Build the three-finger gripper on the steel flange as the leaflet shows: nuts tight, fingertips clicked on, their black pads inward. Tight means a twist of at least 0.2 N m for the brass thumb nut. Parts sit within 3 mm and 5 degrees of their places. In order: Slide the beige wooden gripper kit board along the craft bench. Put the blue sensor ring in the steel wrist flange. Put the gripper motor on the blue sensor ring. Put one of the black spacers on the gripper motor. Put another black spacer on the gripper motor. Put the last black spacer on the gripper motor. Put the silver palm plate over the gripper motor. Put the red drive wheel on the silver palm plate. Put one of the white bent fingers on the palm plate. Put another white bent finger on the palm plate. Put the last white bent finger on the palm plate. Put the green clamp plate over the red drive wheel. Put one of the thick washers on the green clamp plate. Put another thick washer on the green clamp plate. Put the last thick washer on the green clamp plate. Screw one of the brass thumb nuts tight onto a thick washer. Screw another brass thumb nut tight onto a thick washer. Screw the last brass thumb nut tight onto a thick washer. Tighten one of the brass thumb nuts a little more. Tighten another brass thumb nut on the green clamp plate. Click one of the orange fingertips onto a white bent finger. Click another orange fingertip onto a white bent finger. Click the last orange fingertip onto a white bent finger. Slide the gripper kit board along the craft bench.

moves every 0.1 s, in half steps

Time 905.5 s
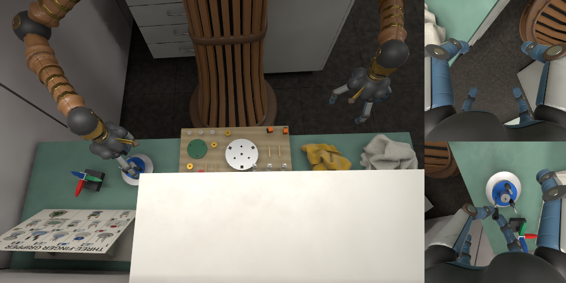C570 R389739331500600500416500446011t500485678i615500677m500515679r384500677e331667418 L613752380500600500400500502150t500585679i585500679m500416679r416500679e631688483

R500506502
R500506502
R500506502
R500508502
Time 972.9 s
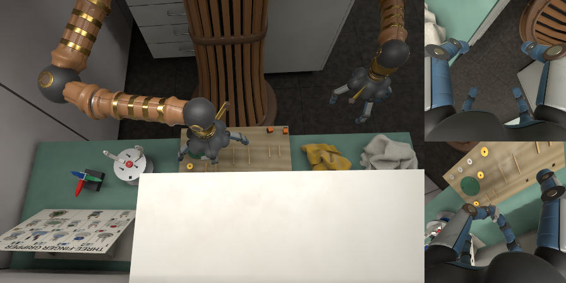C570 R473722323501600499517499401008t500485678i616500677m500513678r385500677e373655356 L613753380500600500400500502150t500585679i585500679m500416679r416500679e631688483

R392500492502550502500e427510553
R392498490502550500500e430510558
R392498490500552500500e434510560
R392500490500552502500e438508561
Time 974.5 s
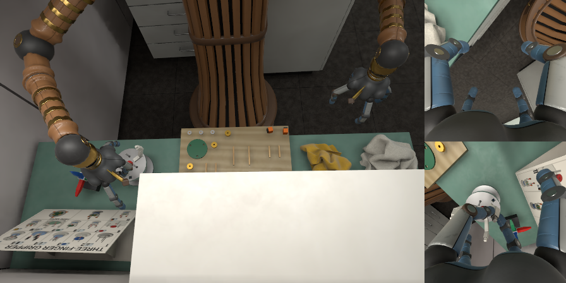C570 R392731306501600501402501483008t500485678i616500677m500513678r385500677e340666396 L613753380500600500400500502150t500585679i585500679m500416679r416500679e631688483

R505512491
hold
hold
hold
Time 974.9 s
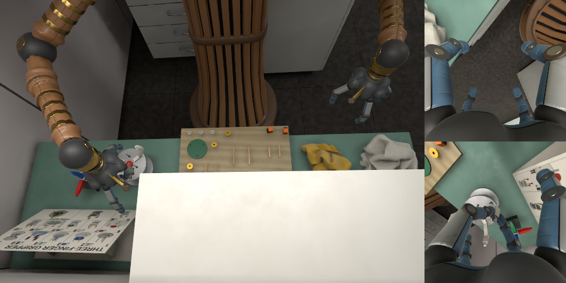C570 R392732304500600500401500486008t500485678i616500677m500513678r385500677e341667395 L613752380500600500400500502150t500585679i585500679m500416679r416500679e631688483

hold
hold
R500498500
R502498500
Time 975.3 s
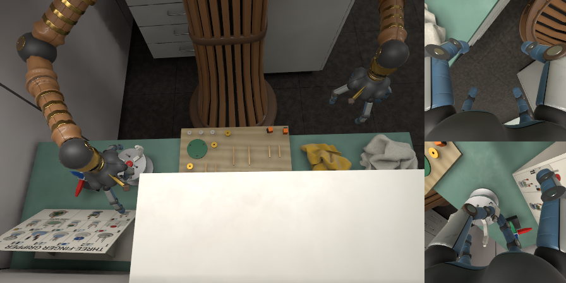C570 R392732304500600499401500486008t500485678i616500677m500513678r385500677e341667395 L613753380500600500400500502150t500585679i585500679m500416679r416500679e631688483

hold
R500498502
hold
hold
R498502504
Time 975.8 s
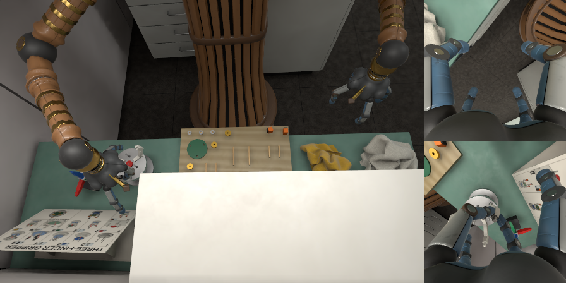C570 R392732304500600499401500486008t500485678i616500677m500513678r385500677e341667395 L613753380500600500400500502150t500585679i585500679m500416679r416500679e631688483

R497506506
R499508506
R500506504
R500506502
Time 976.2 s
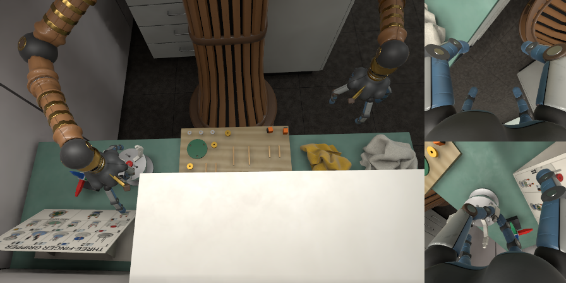C570 R392734304500600499401500486008t500485678i616500677m500513678r385500677e341668396 L613752380500600500400500502150t500585679i585500679m500416679r416500679e631688483

R500508502
R502512502
R500512504
R500508504
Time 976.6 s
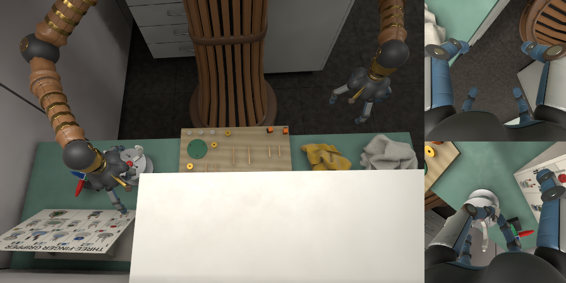C570 R392737304500600500401500486008t500485678i616500677m500513678r385500677e341669396 L613753380500600500400500502150t500585679i585500679m500416679r416500679e631688483

R500502502
Rm499481489
hold
Rt500510495m499486492
Rt500503498m500495497
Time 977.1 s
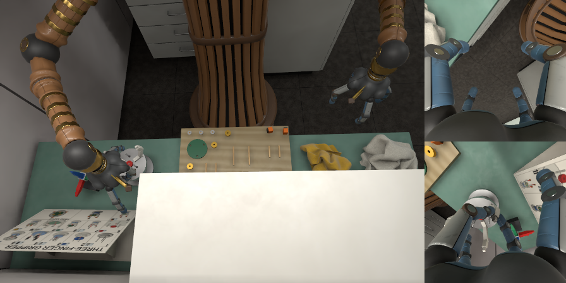C570 R392737304500600499401500486008t500485678i616500677m500513679r385500677e341669396 L613753380500600500400500502150t500585679i585500679m500416679r416500679e631688483

Rt500499500m500501500
Rt500499500
Rt500498500m500502500
Rt500498499m500502499
Rt500495500i506500497m500507500r494500497
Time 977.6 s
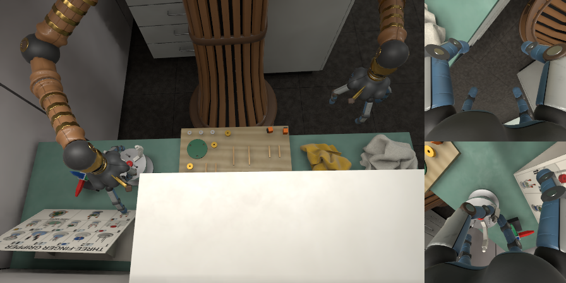C570 R392737304500600499401500486014t500483678i616500677m500516678r385500677e341669396 L613753380500600500400500502150t500585679i585500679m500416679r416500679e631688483

Rt500495500i516500491m500506500r483500491
Rt500497501i517500490r480500488
Ri516500490r484500489
R500494502i513500491r486500489
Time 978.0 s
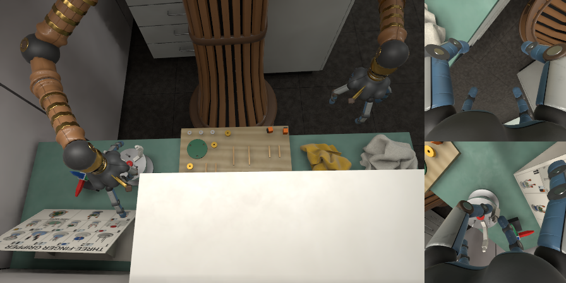C570 R392737304500600499401500486024t500478679i633500667m500522678r365500666e341669396 L613753380500600500400500502150t500585679i585500679m500416679r416500679e631688483

R500476502i511500492r490500492
R500456502i508500494e493476489
R500444502r496500497
R500442502i502500498
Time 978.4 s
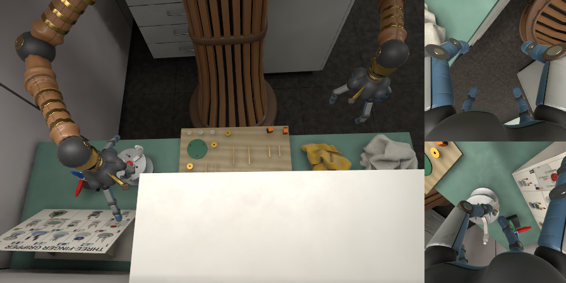C570 R392729304500600499401500486024t500478679i645500658m500522678r355500658e340665395 L613753380500600500400500502150t500585679i585500679m500416679r416500679e631688483

R500452502502500500500
R500470502
R500508502i503500497
R500540502e506514503
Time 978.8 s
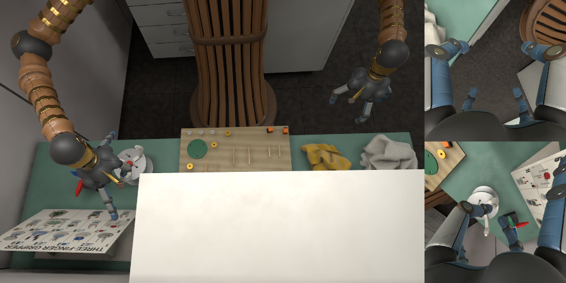C570 R392724304500600500401500486024t500478679i643500660m500522678r354500657e340664394 L613753380500600500400500502150t500585679i585500679m500416679r416500679e631688483

R498534502
R498512502
hold
hold
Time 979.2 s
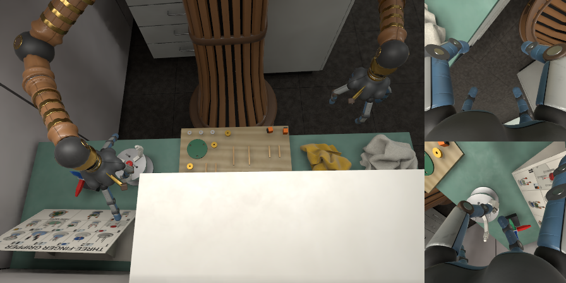C570 R392728304500600500401500486024t500478679i643500660m500522678r354500657e340665394 L613753380500600500400500502150t500585679i585500679m500416679r416500679e631688483

hold
hold
R500498504
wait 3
Rt500495502m500505502
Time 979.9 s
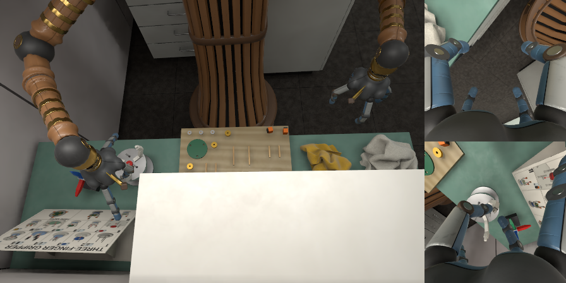C570 R392728305500600500401500486024t500478679i643500660m500522678r354500657e340665395 L613753380500600500400500502150t500585679i585500679m500416679r416500679e631688483

Rt500474507m500526507
Rt500453508m500557508
Rt500437502m500567502
Rt500447496m500561493
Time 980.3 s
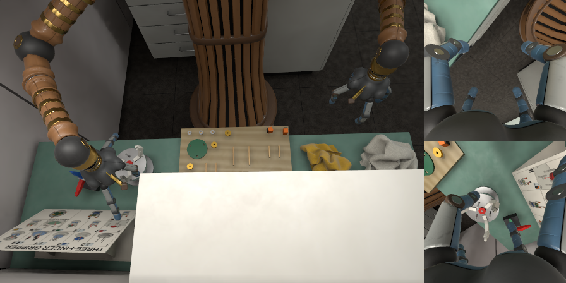C570 R392728304500600500401500486125t500429687i643500660m500573688r354500657e340665395 L613753380500600500400500502150t500585679i585500679m500416679r416500679e631688483

Rt500462492
Rt500479493
Rt500490496
hold
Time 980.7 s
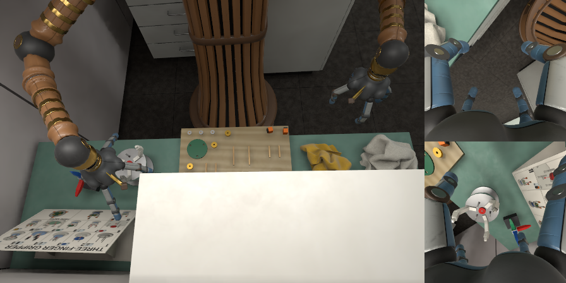C570 R392728305500600500401500486195t500390679i643500660m500609680r354500657e340665395 L613753380500600500400500502150t500585679i585500679m500416679r416500679e631688483

hold
R508490531500484500500t500514500i503500497m500495499
R521482559500466500500m500489500
R541478576500456500500t500512500m500489500e481490526
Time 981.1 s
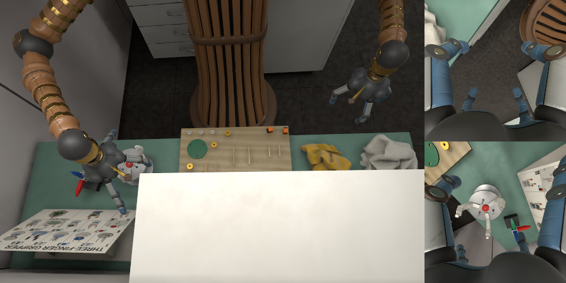C570 R394727311500600500404500473183t500401679i643500660m500603679r354500657e338665398 L613753380500600500400500502150t500585679i585500679m500416679r416500679e631688483

R560480580500450498500t500506500i503500497m500489500e486490516
R573488574500452498500t500505500m500490499e496496503
R583494565502456500500t500504500m500490499e506500487
R589502560502454500500t500505500m500489500e515502474
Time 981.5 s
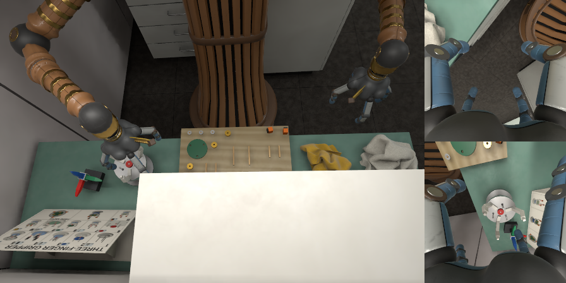C570 R409724326500600499419499441161t500408679i642500661m500589679r354500657e336664400 L613752381500600500400500502150t500585679i585500679m500416679r416500679e631688483

R592510554502452498500t500507500m500488500e520504468
R591524550502450498500t500508500m500488500e525508463
R585540545502448498500t500508500m500488500e531514462
R578556534500448498500t500508500m500488500e535518462
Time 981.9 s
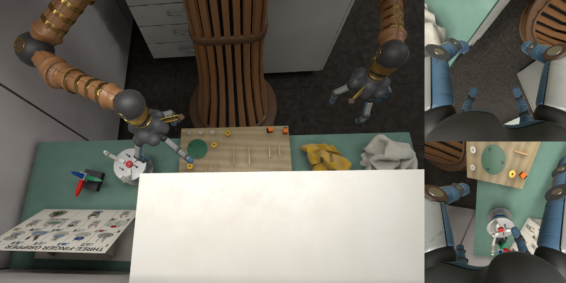C570 R429729337500600500448500415137t500418679i642500661m500574679r354500657e341665393 L613753380500600500400500502150t500585679i585500679m500416679r416500679e631688483

R571568525500450498500t500508500m500488500
R564578520500452498500t500508500m500488500
R559584515500454498500t500508500m500495500
R555584511500456500500t500510500m500496500e538520467
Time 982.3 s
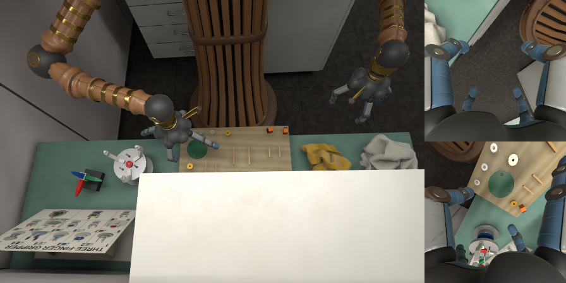C570 R444747341500600501483501401113t500428679i642500661m500561679r354500657e350671385 L613753380500600500400500502150t500585679i585500679m500416679r416500679e631688483

R551578510498458500500t500512500e538516467
R541562509498466498500t500501500m500497500e531516476
R529544508498476498500t500504499i502500498m500489498r503500503
R513522506498486498500t500505500i504500496m500499500r501500500
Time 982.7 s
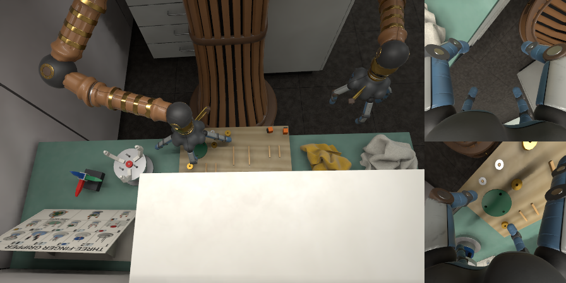C570 R453760342500600500508500400104t500435679i642500661m500559679r354500657e358674379 L613753380500600500400500502150t500585679i585500679m500416679r416500679e631688483

R501506504t500507499i503500497m500495499r501500501
Rt500502500i505500496m500505501r498500498
hold
R500502500
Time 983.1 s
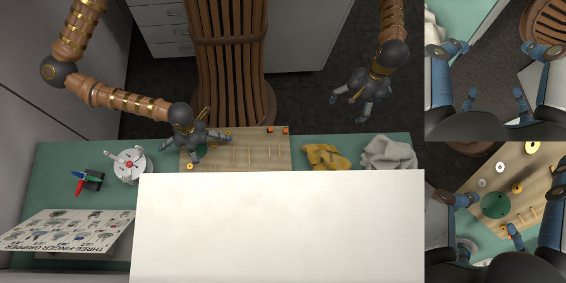C570 R454762343500600500512500401096t500441678i643500661m500557679r356500660e358674379 L613753380500600500400500502150t500585679i585500679m500416679r416500679e631688483

R500512500i504500496
R498524500i503500497
R498528500
R498526502500500500500
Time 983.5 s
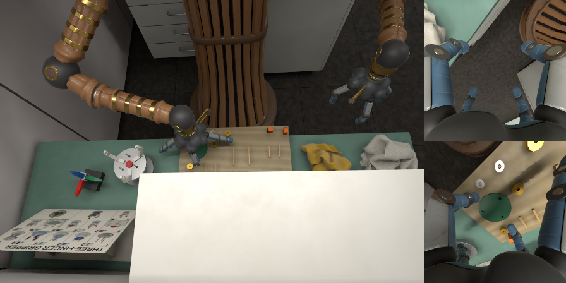C570 R454767342500600500511500401098t500441678i643500660m500559679r356500659e359677380 L613753380500600500400500502150t500585679i585500679m500416679r416500679e631688483

R498522502
R498518502
R500510502500500500500
hold
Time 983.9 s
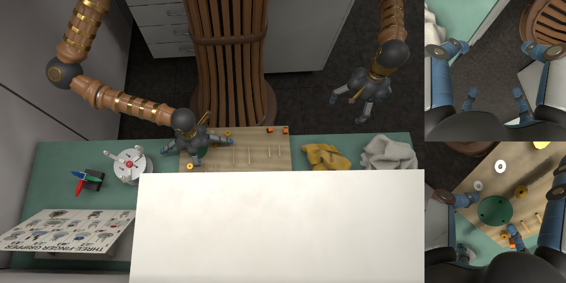C570 R454771342500600500512500401098t500441678i643500660m500558679r356500659e360678380 L613753380500600500400500502150t500585679i585500679m500416679r416500679e631688483

hold
R498500502t500502500i503500498m500497500r498500498
Rt500508500m500492500
Rt500511500m500488500
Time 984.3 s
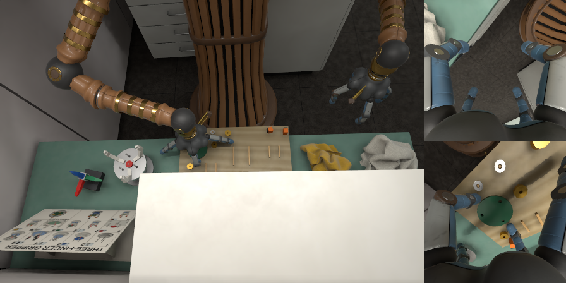C570 R454771342500600500511500401088t500446678i645500658m500554679r356500660e359678380 L613753380500600500400500502150t500585679i585500679m500416679r416500679e631688483

Rt500511499m500488498
Rt500511493m500488493
Rt500501499i499500501m500497499r498500498
Rt500506499i495500505m500489497r501500500
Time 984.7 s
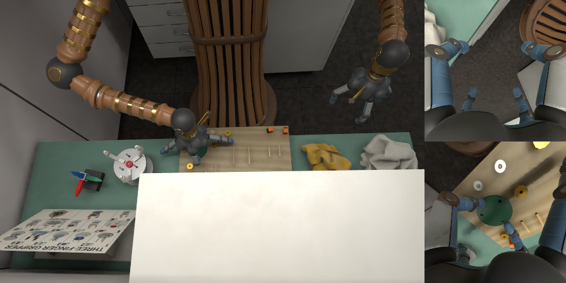C570 R454771342500600500511500401069t500456675i645500658m500545676r357500661e359678380 L613753380500600500400500502150t500585679i585500679m500416679r416500679e631688483

Rt500507498i492500506m500489497r504500503
Rt500508496i492500506m500488495r506500505
Rt500508496i492500506r505500504
Ri492500505r504500503
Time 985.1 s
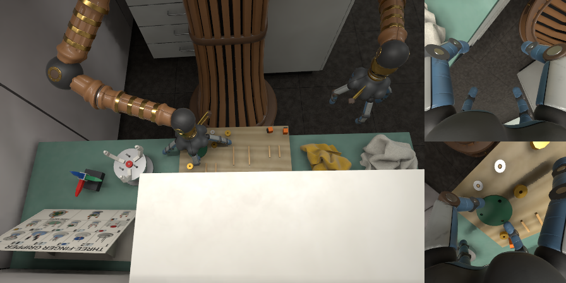C570 R454771342500600500512500401069t500456675i635500666m500544675r366500668e360678380 L613753380500600500400500502150t500585679i585500679m500416679r416500679e631688483

Ri492500505r504500503
Ri492500505r504500502
Ri492500505r503500502
Ri492500505r502500501
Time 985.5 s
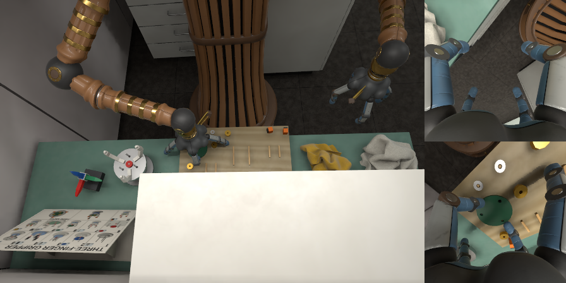C570 R454771342500600500512500401069t500456675i625500672m500544675r370500671e359678380 L613753380500600500400500502150t500585679i585500679m500416679r416500679e631688483

Ri491500504r505500503
Ri492500504r504500502
Rr504500502
Rr503500502
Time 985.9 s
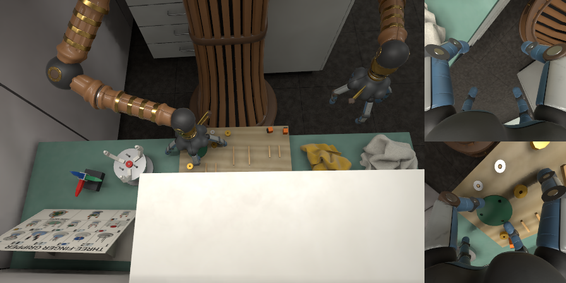C570 R454771342500600500512500401069t500456675i616500677m500544675r376500673e359678380 L613753380500600500400500502150t500585679i585500679m500416679r416500679e631688483

Rr504500502
hold
hold
Rr502500501
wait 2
R498494502
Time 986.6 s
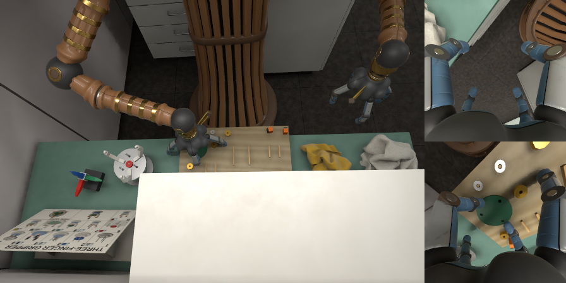C570 R454771342500600500512500401069t500456675i616500677m500544675r381500676e359678380 L613753380500600500400500502150t500585679i585500679m500416679r416500679e631688483

R498486502
R498482502
R498480502e499486492
R498472502
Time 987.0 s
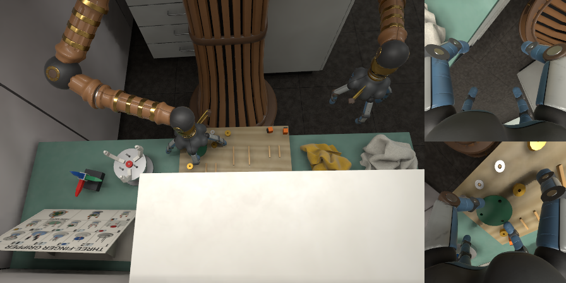C570 R454767342500600500511500401069t500456675i616500677m499544675r381500676e359677379 L613753380500600500400500502150t500585679i585500679m500416679r416500679e631688483

R500466502
R500478502
hold
hold
hold
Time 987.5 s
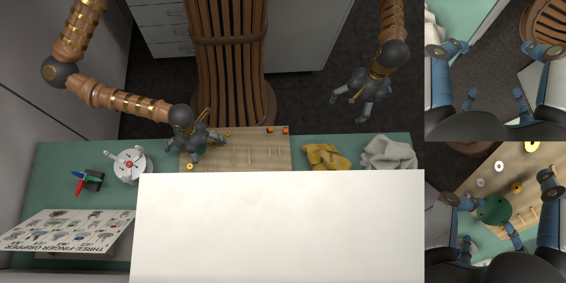C570 R454763342500600500511500401069t500456675i616500677m499544675r381500676e358675379 L613753380500600500400500502150t500585679i585500679m500416679r416500679e631688483

hold
R482476498500490500500
R467452494500478500500
R455434488500472500500
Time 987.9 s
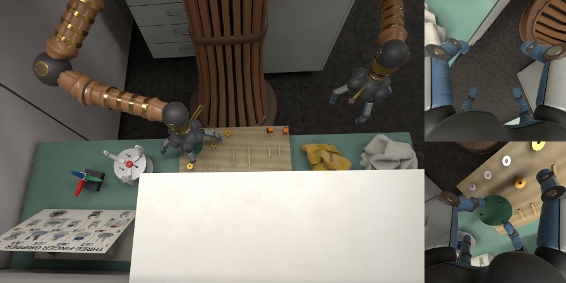C570 R450756341500600500522500403069t500456675i616500677m499544675r381500676e355670379 L613753380500600500400500502150t500585679i585500679m500416679r416500679e631688483

R449426486500468500500e458426497
R445422485500464500500
R445424485502464500500t500508497m502488495r501500500
R443428485502464500500
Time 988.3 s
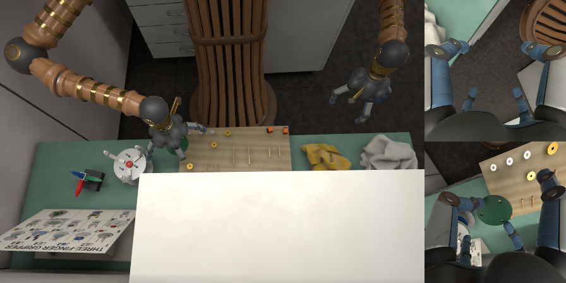C570 R438739337500600500548500412069t500456675i616500677m500544675r382500676e346654380 L613753380500600500400500502150t500585679i585500679m500416679r416500679e631688483

R440434482500464500500
R436444482500466500500r502500501e463432524
R430454481500466500500e466440528
R426464479500464500500
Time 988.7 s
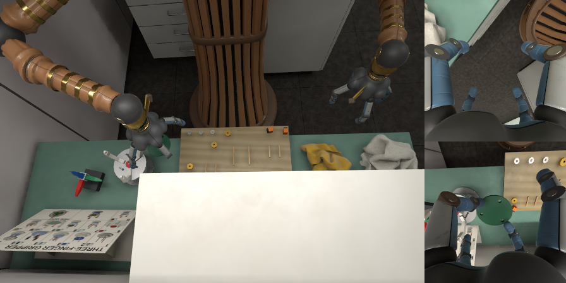C570 R424728333501600500570499429069t500456675i616500677m501544675r384500677e337640386 L613753380500600500400500502150t500585679i585500679m500416679r416500679e631688483

R422474478500464500500
R414486475500468502500
R410494475500470502500
R407500472500470500500e480474534
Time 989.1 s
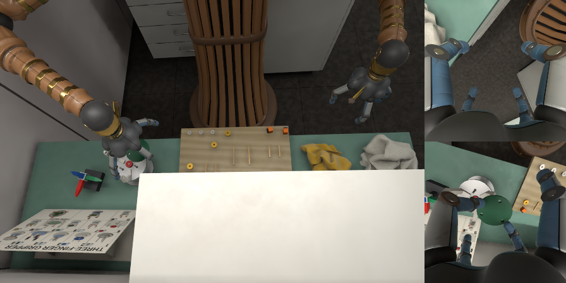C570 R405725327501600500586500449069t500456675i616500677m501544675r384500677e330633395 L613753380500600500400500502150t500585679i585500679m500416679r416500679e631688483

R408504474500468500500
R428510481500468502500
R453518488500470502500
R476536495498478502500
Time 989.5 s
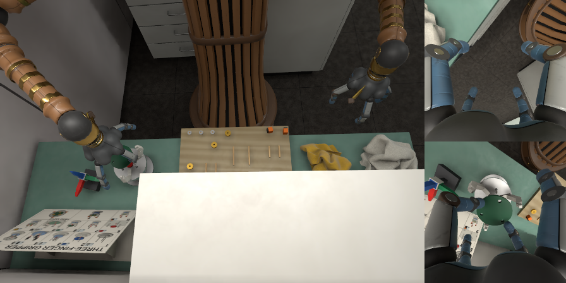C570 R391729322500600501595500470069t500456675i616500677m501544675r384500677e327630400 L613752380500600500400500502150t500585679i585500679m500416679r416500679e631688483

R490554499498490502500
R498552502
R500540502500500500500m500488496e507520491
R502520502
